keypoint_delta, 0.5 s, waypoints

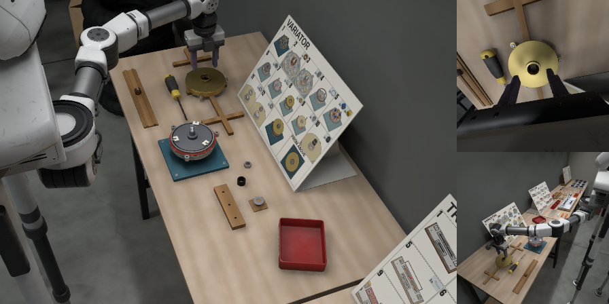R -46 1055 1396, 0 100 -1, 94 0 35, 54. Base. Camera 1982, 2 72 70, 100 -3 0

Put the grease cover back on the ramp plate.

R501542498501500501501499502 B500500500
